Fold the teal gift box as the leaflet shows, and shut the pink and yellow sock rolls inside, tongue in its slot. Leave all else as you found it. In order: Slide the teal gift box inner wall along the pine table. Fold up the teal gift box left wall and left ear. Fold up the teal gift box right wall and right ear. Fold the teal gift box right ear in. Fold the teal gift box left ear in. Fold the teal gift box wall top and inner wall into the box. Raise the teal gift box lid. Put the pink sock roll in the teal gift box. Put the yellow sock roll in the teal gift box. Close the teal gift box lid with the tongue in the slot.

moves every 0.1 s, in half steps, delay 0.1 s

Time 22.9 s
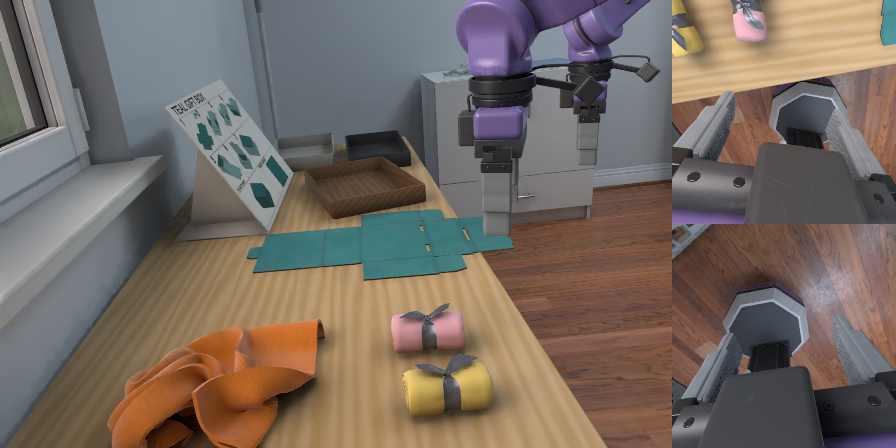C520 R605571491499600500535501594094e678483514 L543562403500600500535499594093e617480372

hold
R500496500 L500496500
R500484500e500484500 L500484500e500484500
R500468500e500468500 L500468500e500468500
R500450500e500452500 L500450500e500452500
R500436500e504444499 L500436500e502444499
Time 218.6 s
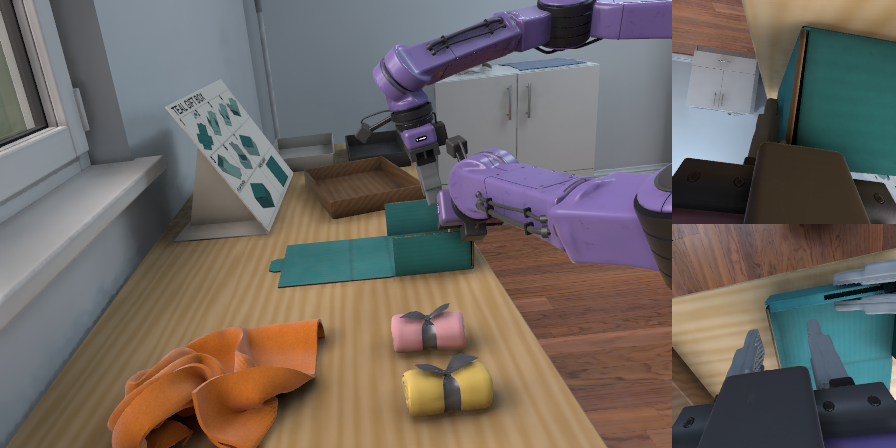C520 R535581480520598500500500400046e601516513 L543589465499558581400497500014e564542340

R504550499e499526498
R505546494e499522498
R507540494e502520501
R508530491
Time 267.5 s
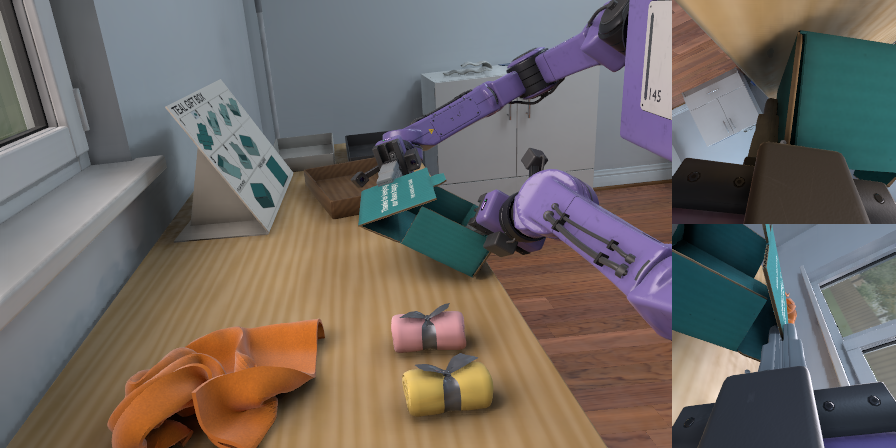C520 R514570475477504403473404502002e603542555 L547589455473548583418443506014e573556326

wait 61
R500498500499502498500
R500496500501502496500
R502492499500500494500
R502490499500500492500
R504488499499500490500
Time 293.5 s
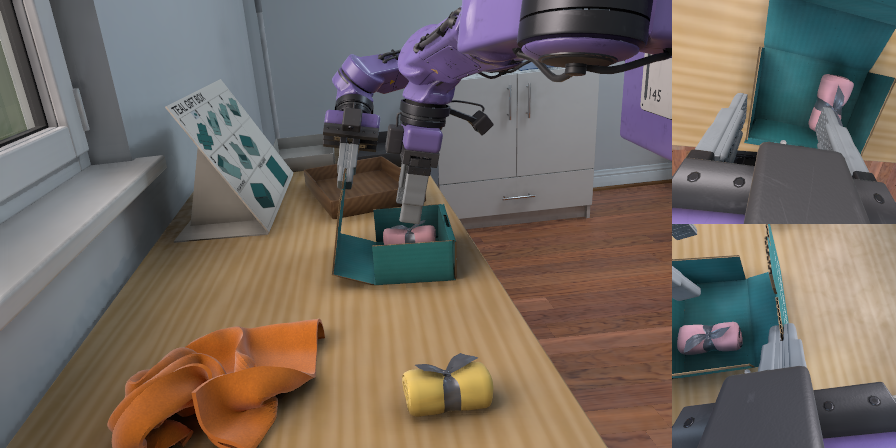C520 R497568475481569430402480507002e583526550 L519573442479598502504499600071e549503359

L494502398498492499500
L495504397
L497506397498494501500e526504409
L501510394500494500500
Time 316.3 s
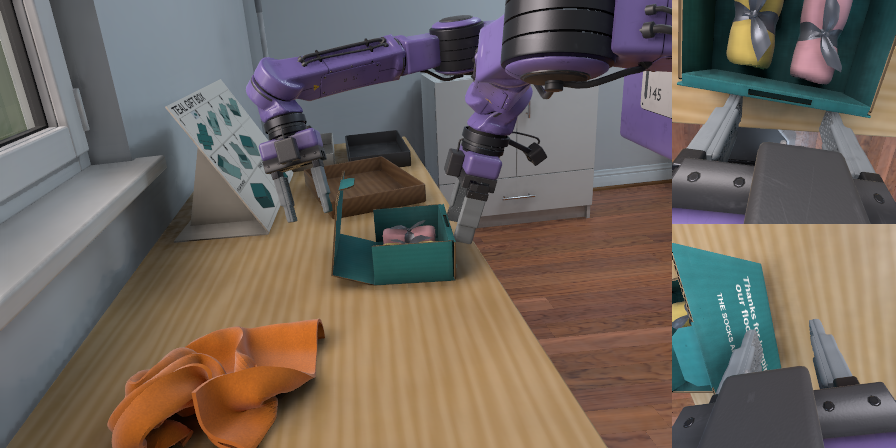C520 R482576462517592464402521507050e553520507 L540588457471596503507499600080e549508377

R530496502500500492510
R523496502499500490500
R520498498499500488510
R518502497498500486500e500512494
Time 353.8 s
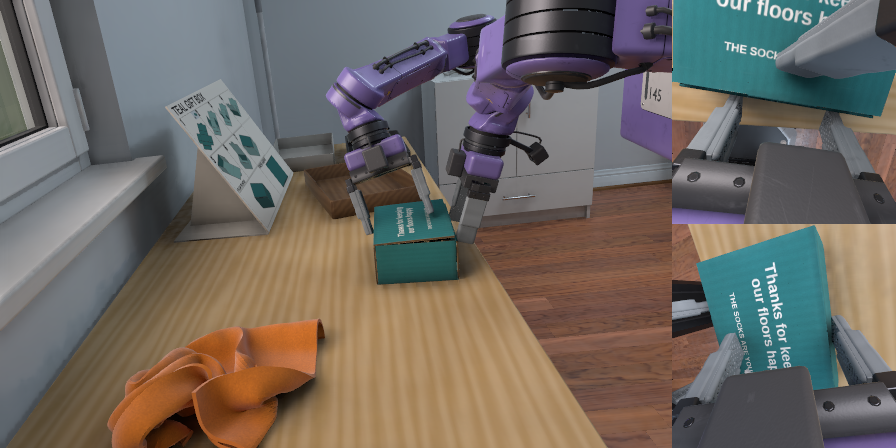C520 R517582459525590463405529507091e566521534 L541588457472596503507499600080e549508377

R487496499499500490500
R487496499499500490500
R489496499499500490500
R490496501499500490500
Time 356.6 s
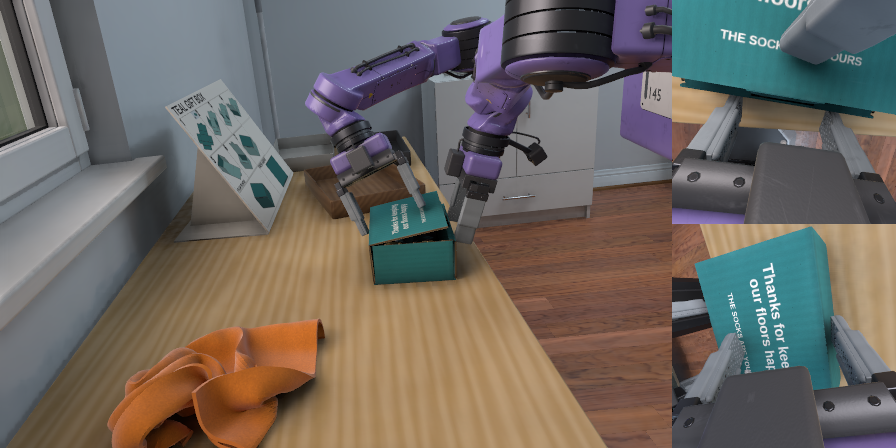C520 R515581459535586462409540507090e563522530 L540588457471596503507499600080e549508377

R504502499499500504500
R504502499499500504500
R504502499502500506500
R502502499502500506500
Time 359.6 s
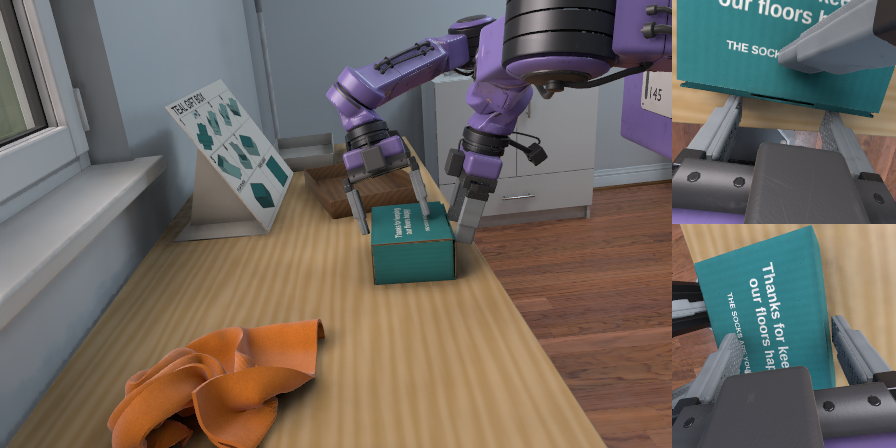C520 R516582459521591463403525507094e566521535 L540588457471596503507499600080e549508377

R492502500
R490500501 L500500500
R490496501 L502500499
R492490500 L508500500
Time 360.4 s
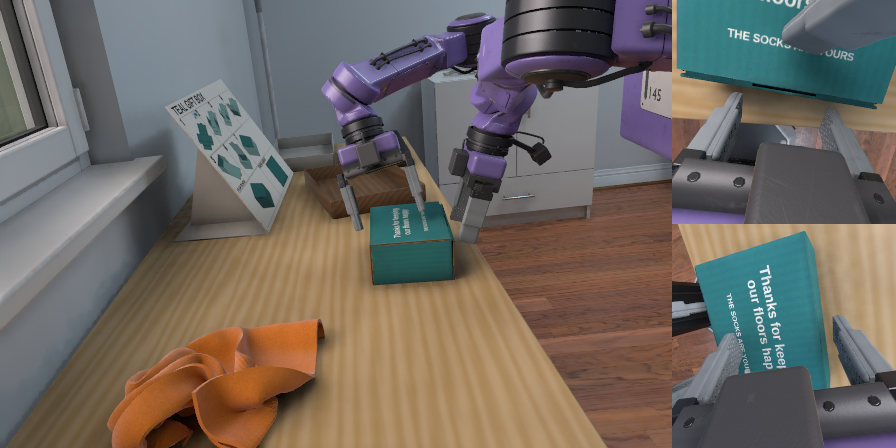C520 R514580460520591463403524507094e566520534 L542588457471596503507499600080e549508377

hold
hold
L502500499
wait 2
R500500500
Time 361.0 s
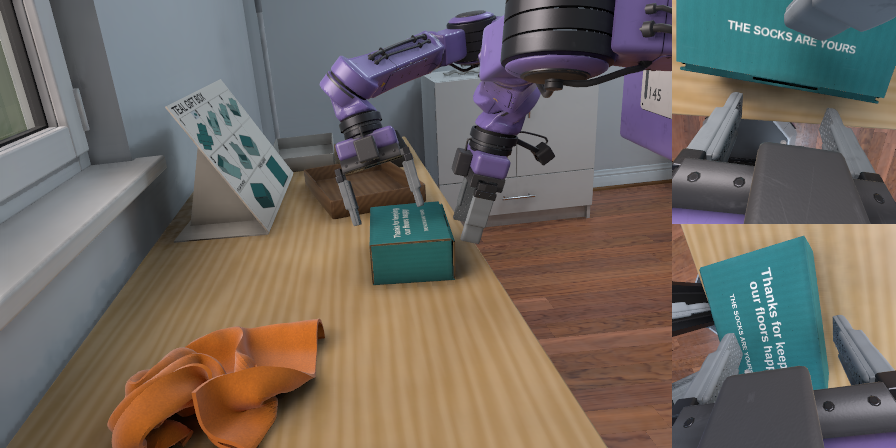C520 R513578460520591463403524507094e566519534 L543588457471596503507499600080e549508377

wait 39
R501490504e503502503 L505492496500500500514
R500478508e504500505 L510484491
R500460515 L516470483
R502448520 L519458474
R507440531 L523450464
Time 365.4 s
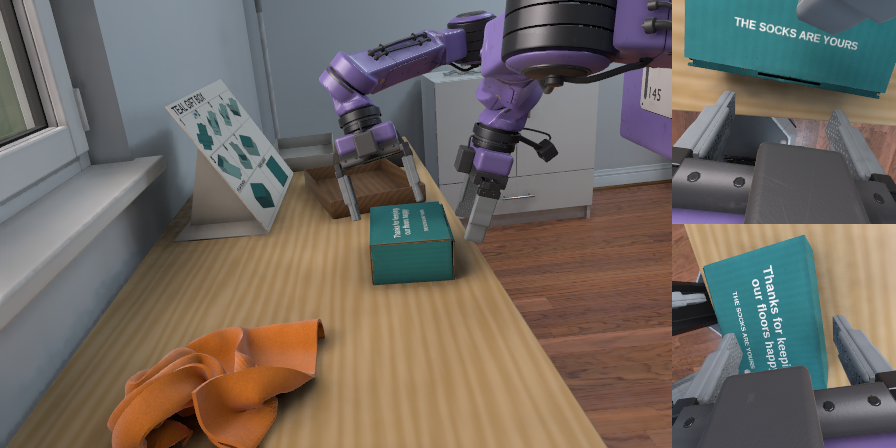C520 R513576461520591463403524507094e566519535 L544586456471596503507499600093e549507376

R515440544 L525448455
R521448558 L520452446
R526458569 L515458437
R532466576 L509462429
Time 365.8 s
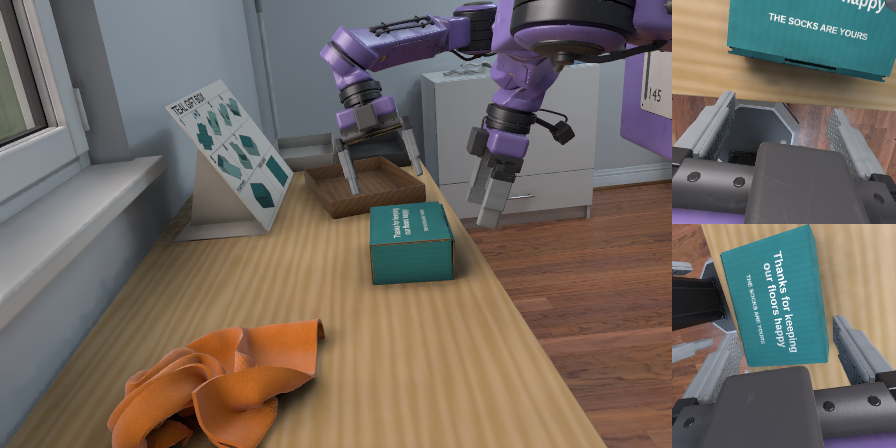C520 R515566467519591463403523507094e570515539 L548578450471596503507499600093e549501369

R535468579e558494550 L506464426
R538470581e559498547 L505466422
R540474580e561502545 L504466420
R542476580 L505468422
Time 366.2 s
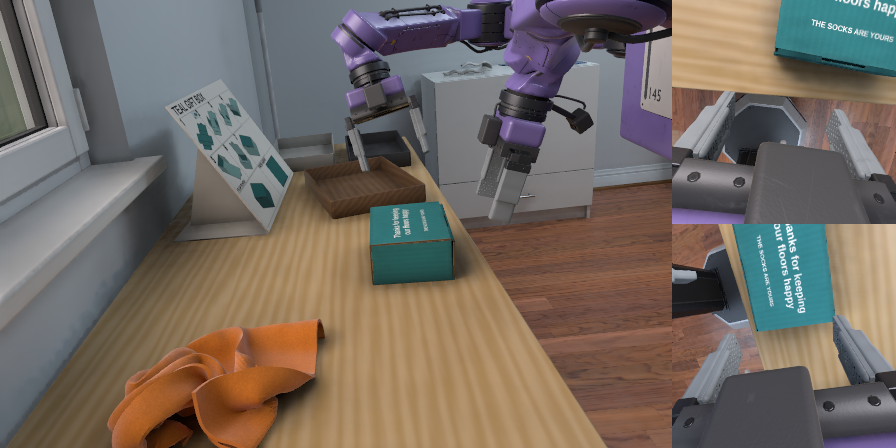C520 R520561479519591463403523507094e579513547 L549572438471596503507499600093e551497357

R543476577 L505466422
R543474577 L505466424
R544476579 L506462421e538490414
R540476580 L505464424
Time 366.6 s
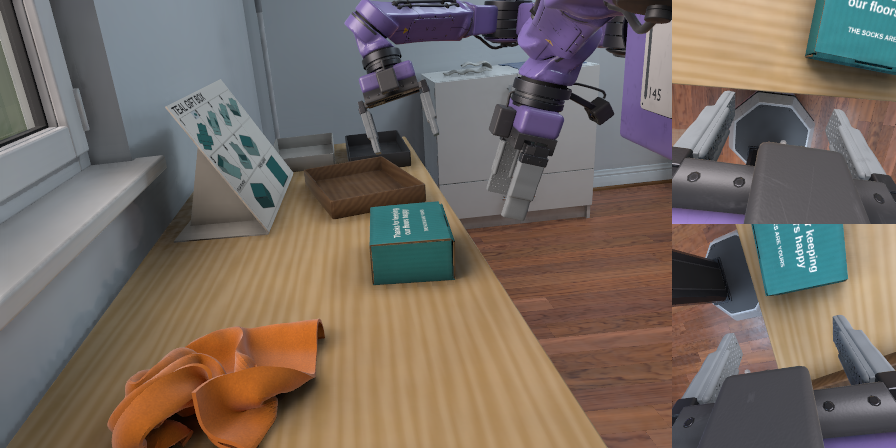C520 R526557492519591463403523507094e589513554 L550566426471596503507499600093e556493343

R538478581 L503466424
R536478575 L501470431
R534482567 L501472437
R528486552 L502480449
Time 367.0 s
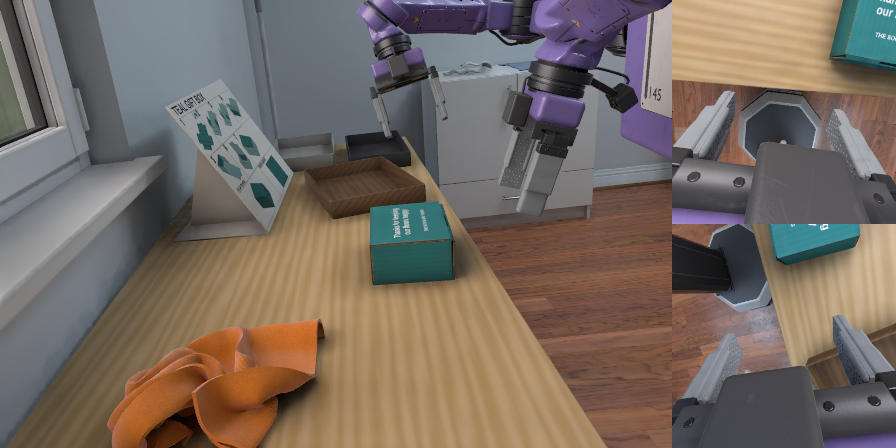C520 R533552506519591463403523507094e601513559 L551560412471596503507499600093e565492327

R522490540 L504486462
R513494523
hold
L499500496
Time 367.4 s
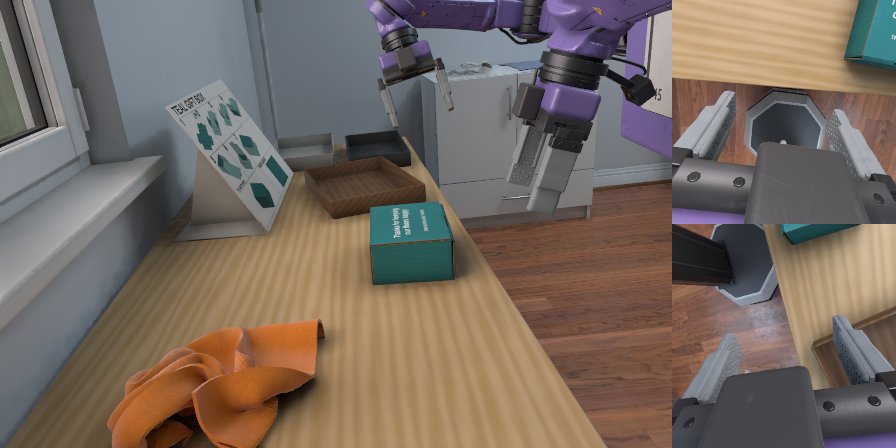C520 R537551512519591463403524507094e605513560 L552558406471596503507499600093e569492322

hold
hold
hold
hold
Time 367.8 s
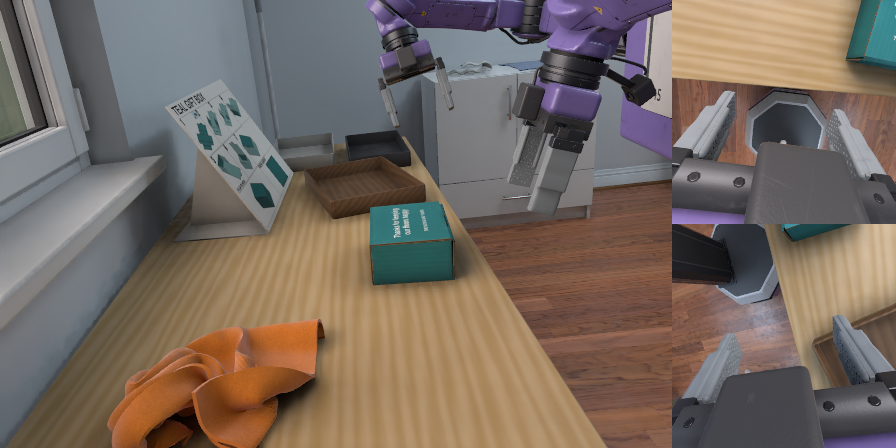C520 R537551513520591463403524507094e605513560 L552558406471596503507499600093e569492322

hold
hold
hold
hold
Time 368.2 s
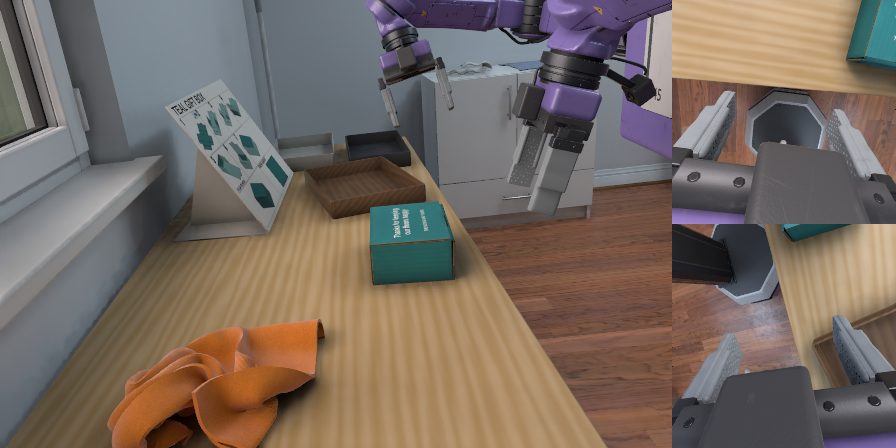C520 R537551513520591463403524507094e605513560 L552558406471596503507499600093e569492322

hold
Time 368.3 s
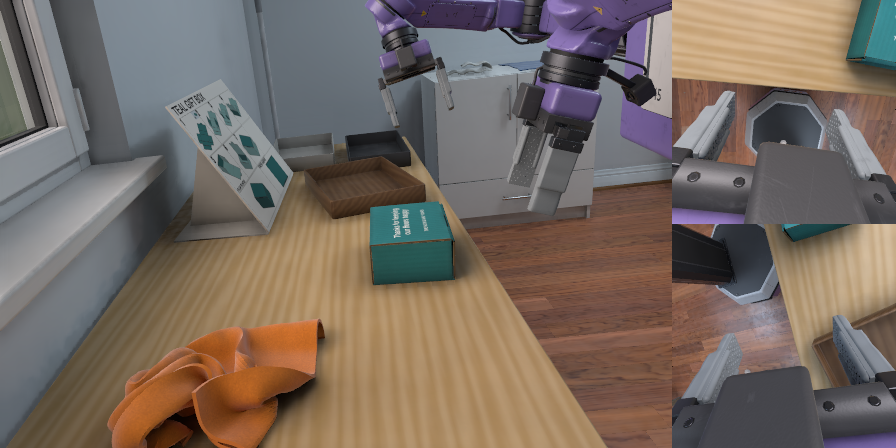C520 R537551513520591463403524507094e605513560 L552558406471596503507499600093e569492322

hold
hold
hold
hold
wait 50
done
